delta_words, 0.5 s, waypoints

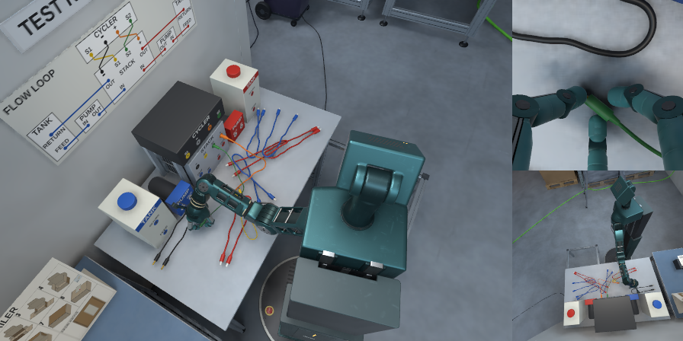R -307 1219 462, -6 100 -7, 68 9 73, 25, tips 0 -21 153, 18 10 152, -18 10 152. Base. Camera 2055, -6 86 50, 100 6 0

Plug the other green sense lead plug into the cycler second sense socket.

R right 1 down 2 tipnear 1 tipleft 1 close 10t500501500i493496500m507496500
